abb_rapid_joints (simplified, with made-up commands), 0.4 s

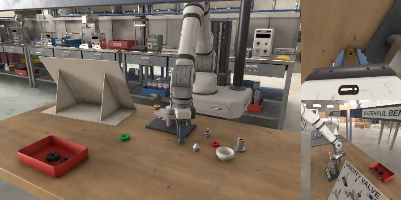R joints -12 34 111 0 34 71, 546 99 17, 0 0 -100, -86 -52 0, 37. Torso joints 505. Base. Camera 1275 421 420, -81 -50 -31, -52 85 -1
MoveAbsJ [-11.6,34.2,111.5,-0.3,34.3,70.8], v10, fine, tool0;
g_MoveTo 37.4;
Set_torso [505.0];
Set_base [0.0,0.0,0.0];

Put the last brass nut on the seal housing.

MoveAbsJ [-11.6,34.2,111.4,-0.3,34.5,70.8], v10, fine, tool0;
g_MoveTo 27.5;
Set_base [0.2,0.0,0.0];
